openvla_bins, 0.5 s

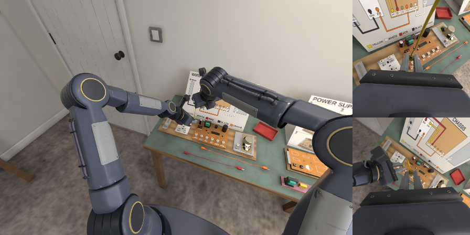R 125 -57 663, 4 24 97, 94 -33 5, 11. L 95 14 794, 63 22 74, 55 55 -63, 11. Base. Camera 735, 0 -69 -72

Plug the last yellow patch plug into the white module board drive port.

135 132 137 133 125 134 1 126 124 134 129 125 127 1 128 128 128
